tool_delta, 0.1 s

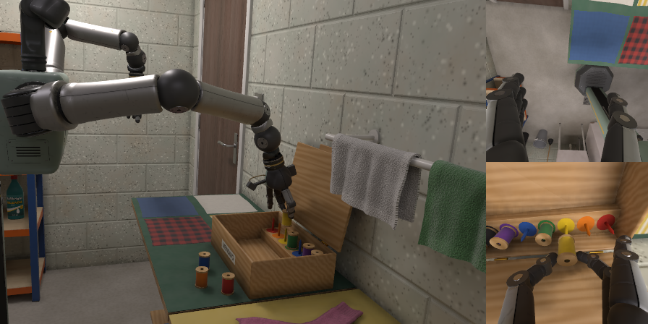R 156 385 1202, 33 94 11, -33 0 95, 26, tips 0 -23 145, 23 83 143, 0 21 146, -23 82 143. L -426 185 1710, 0 100 0, 33 0 -94, 126, tips 0 76 145, 23 -74 147, 0 -74 147, -23 -74 147. Base. Camera 527, 1 20 98, 100 -6 0

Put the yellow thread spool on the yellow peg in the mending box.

R501500503500500500485t500507497i500504497m500487496r500500500 L500500500500500500500 B500500500
